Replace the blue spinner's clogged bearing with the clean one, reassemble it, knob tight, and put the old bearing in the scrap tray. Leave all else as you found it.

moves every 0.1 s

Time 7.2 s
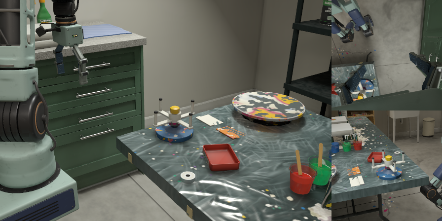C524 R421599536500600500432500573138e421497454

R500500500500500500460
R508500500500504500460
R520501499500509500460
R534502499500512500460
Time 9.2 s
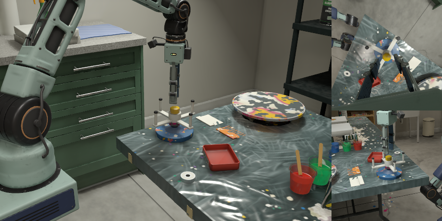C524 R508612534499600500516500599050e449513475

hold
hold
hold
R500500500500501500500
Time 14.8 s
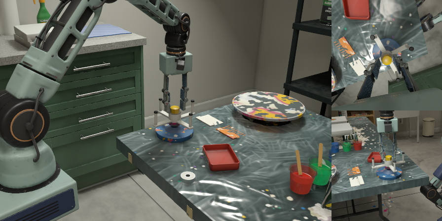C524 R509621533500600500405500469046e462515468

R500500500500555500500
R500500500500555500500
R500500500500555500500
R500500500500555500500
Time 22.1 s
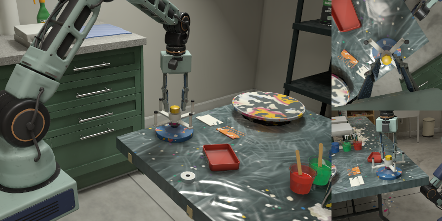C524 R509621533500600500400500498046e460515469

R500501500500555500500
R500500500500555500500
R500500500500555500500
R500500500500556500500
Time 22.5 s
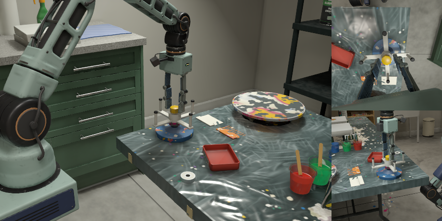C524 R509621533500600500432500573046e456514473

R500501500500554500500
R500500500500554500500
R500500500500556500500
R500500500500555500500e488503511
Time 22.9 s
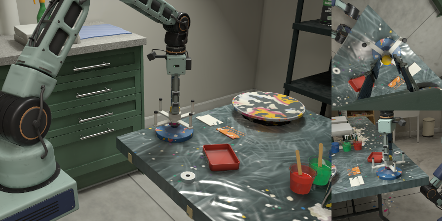C524 R509621533500600500509500600046e452515477

R500500500500554500500
R500500500500554500500
R500500500500555500500
R500500500500555500500
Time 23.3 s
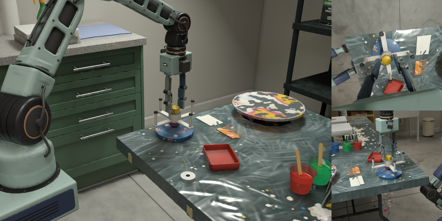C524 R509621534500600501580500560046e447517481

R500500500500554500500
R500500500500553500500
R500500500500548500500
R500500500500537500500
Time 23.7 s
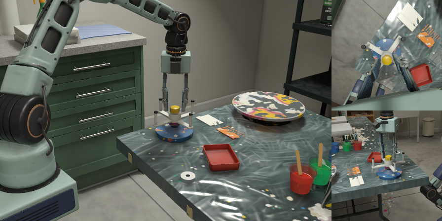C524 R509621534500600501599500487046e443518485

R500500499500522500500
R500500500
hold
R500500500500500500460
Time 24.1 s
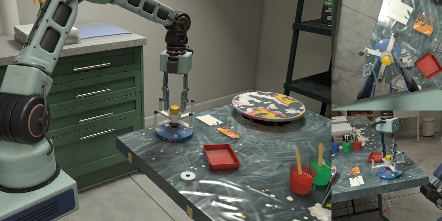C524 R509620534500600501595500468046e442519486

R500500500500500500460
R500500500500500500460
R500501500500500500461
hold
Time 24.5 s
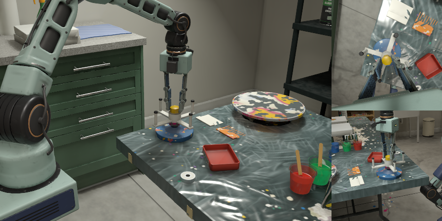C524 R509620534500600501594500467032e442519486

hold
hold
hold
R500501500500484500500
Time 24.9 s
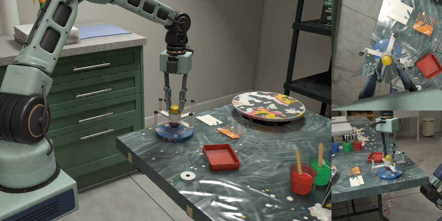C524 R509620534500600501594500467032e442519486

R500501500500467500500
R500501499500456500500
R500501500500449499500
R500501500500445499500
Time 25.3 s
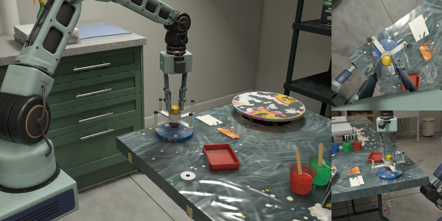C524 R509620534500600501592500539032e445517482

R500501500500444500500
R500501500500445500500
R500501500500445500500
R501501500500446500500
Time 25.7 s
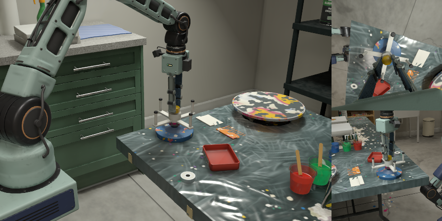C524 R509620533500600500533500594032e450516478

R501501500500445500500
R501501500501445500500
R501501500501446500500
R501501500500445500500
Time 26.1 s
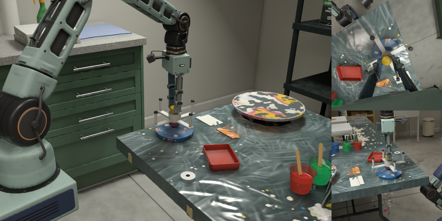C524 R509620533500600500451500587032e454515474

R501501501500446500500
R500501501500446500500
R500501501501445500500
R500501501500444500500
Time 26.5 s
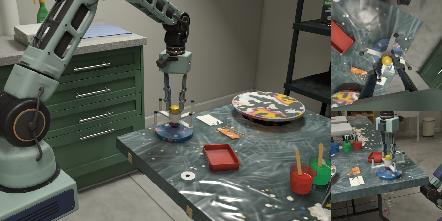C524 R509620533500600500403500523032e458514470

R500501501500445500500e508501495
R500502501500445501500
R500502501500445500500
R500501501500445500500
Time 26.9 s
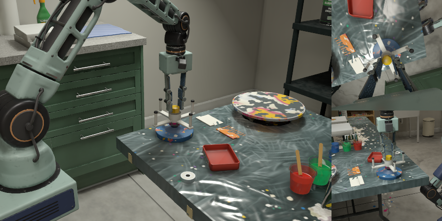C524 R509620533501600499418500443032e462515467

R500501501500444501500
R499501501500446501500
R499502501500445500500
R499502501500446500500
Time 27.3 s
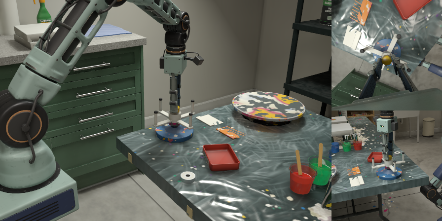C524 R509620533501600500487500401032e467516464

R499502500500447501500
R499502500500452501500
R499502500500462501515
R499502500500479500514
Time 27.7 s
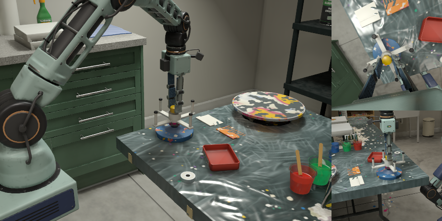C524 R509621533501600500549500413038e471517460

R500501500500493500500
hold
R501500500500503500500
R500500500500516500500
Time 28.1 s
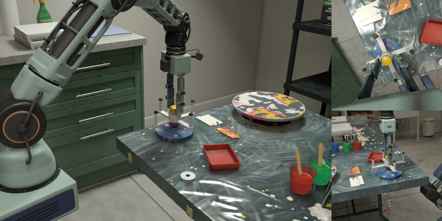C524 R509621533501600500548500412046e472517460

R500500500500531500500
R500500500500543500500
R500500500500550500500
R500500500500554500500
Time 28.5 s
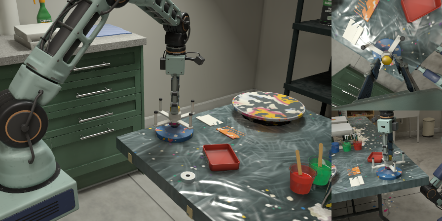C524 R509621533501600500481500402046e468516463

R500500500500555500500
R500500500500555500500
R500500500500555500500
R500500500500554500500
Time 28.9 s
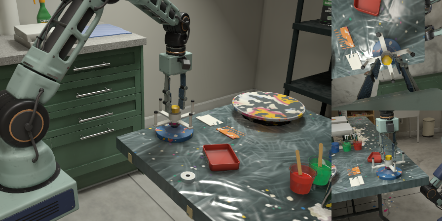C524 R509621533500600500415500448046e463515467

R500500500500554500500
R500500500500555500500
R500500500500555500500
R500500500500556500500
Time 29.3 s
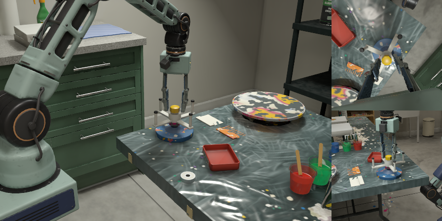C524 R509621533500600500404500529046e459514470

R500500500500554500500
R500500500500555500500
R500500500500555500500
R500500500500555500500
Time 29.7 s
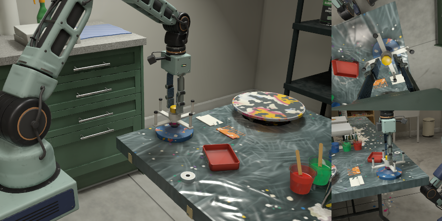C524 R509621533500600500457500590046e454515474

R500500500500554500500
R500500500500555500500
R500500500500555500500
R500500500500554500500
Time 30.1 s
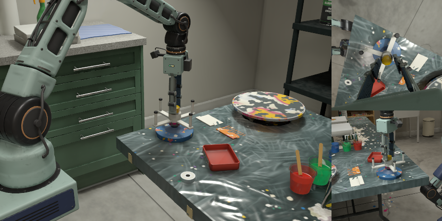C524 R509621533500600500539500592046e450515478

R500500500500554500500
R500500500500554500500
R500500500500556500500
R500500500500554500500
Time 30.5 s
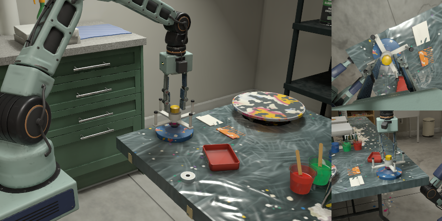C524 R509621533500600501594500533046e446517482

R500500500500553500500e487506512
R500501500500547500500
R500501501500537500500
R500500500500522500500
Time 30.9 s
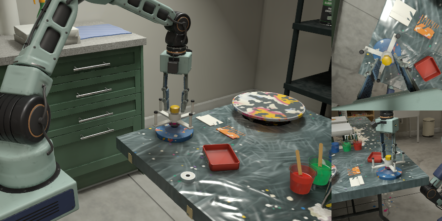C524 R509621534500600501595500470046e442519486

hold
R500500500500501500500
R500500500500500500460
R500500500500500500460
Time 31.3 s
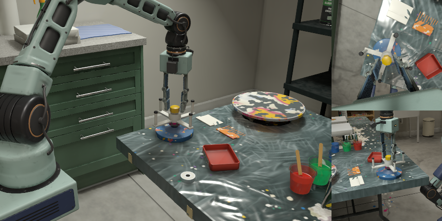C524 R509621533500600501594500467040e441519486

R500500500500500500460
R500500500500499500465
hold
R500500500500500500500
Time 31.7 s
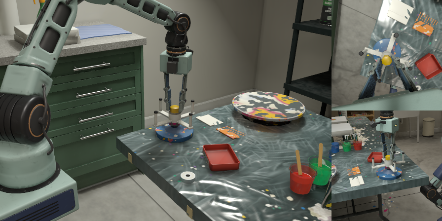C524 R509621533500600501595500468032e441519486

hold
hold
R500500500500485500500
R500500500500468500500
R500500500500455500500
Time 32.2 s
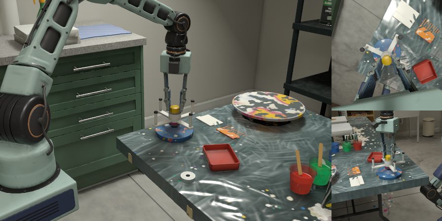C524 R509621533500600501600500490032e443519485

R500500500500448500500
R500500500500447500500
R500500500500445500500
R500500500500444500500
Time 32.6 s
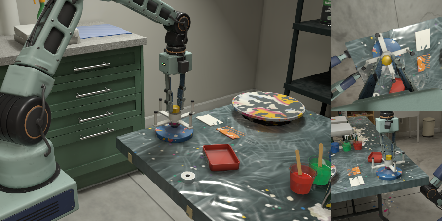C524 R509621534500600500576500566032e447517481

R500500500500445500500
R500500500500444500500
R500500500500445500500
R500500500500446500500
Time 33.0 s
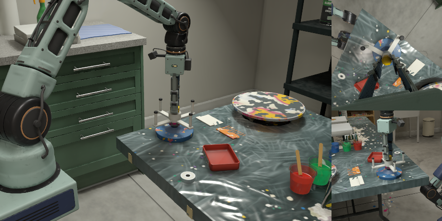C524 R509621533500600500501500600032e451515477

R500500500500446500500
R500500500500445500500
R500500500500446500500
R500500501500446500500
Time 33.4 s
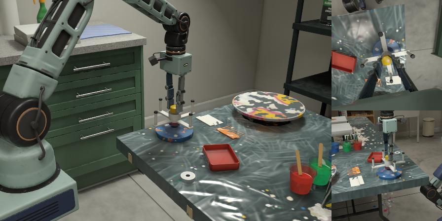C524 R509621533500600500427500568032e456515473

R500500501500445500500
R500500501500445500500
R500500501500446500500
R500500501500445500500
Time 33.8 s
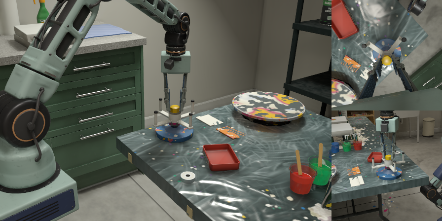C524 R509621533500600499400500491032e460515469

R500500501500446500500
R500500501500445500500
R500500500500445500500
R500500500500445500500
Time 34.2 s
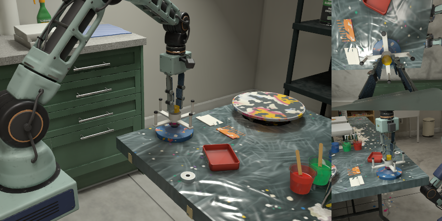C524 R509620533501600500440500420032e465515465

R500500500500445500500
R500500500500445500500
R500500500500447500500
R500500500500453500500
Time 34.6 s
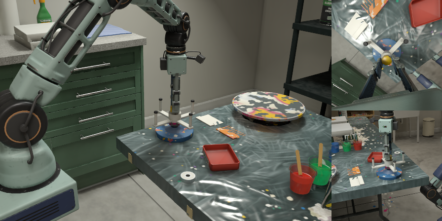C524 R509620533501600500518500402032e470517461

R500499500500462500514
R500499500500478500500
hold
R500501500500499500500
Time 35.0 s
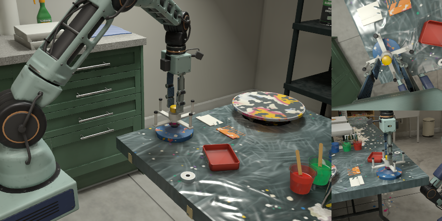C524 R509620533501600500552500414046e472518460

R499501500500503500500
R499500500500516500500
R500500500500530500500
R501500500500543500500
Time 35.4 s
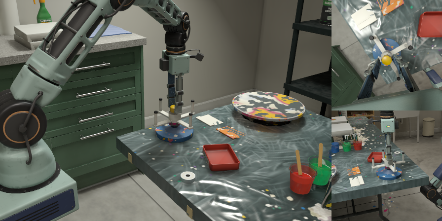C524 R509620533501600500530500405046e471517461

R500500500500551500500
R500500500500554500500
R500500500500554500500
R500500500500555500500
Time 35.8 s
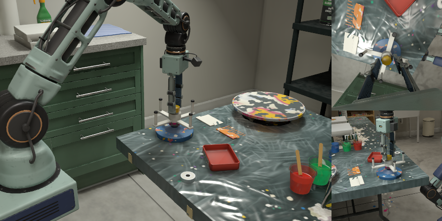C524 R509620533500600500453500412046e466516464

R500499500500556500500
R500500500500556500500
R500500500500555500500
R500500500500554500500
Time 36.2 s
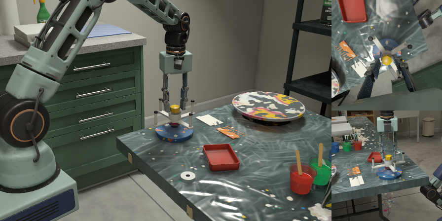C524 R509620533500600500403500477046e461515468

R500500500500555500500
R500500500500555500500
R500500500500555500500
R500500500500554500500
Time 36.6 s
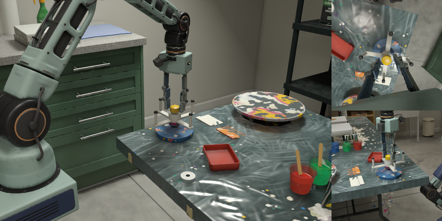C524 R509620533500600500418500557046e457514472

R500500500500555500500
R500500500500555500500e488501511
R500500500500554500500
R500500500500554500500
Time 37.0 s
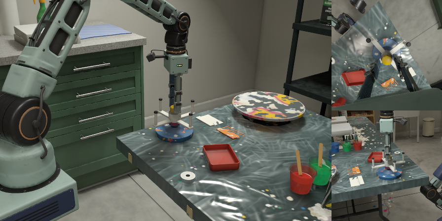C524 R509620533500600500487500599046e452515476

R500500500500555500500
R500500500500554500500
R500500500500555500500
R500500500500554500500
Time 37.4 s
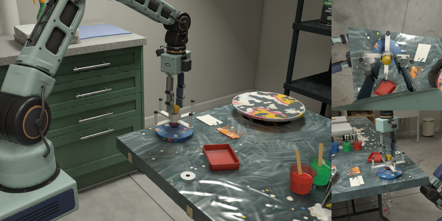C524 R509620533500600500565500576046e448516480

R500500500500555500500
R500500500500555500500
R500500500500553500500
R500501500500547500500
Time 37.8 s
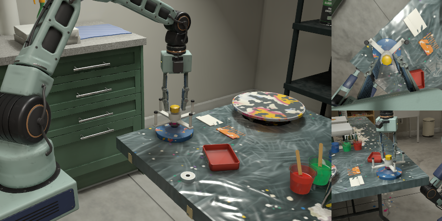C524 R509620533500600501600500503046e444518484

R500501500500538500500
R500500500500522500500
hold
hold
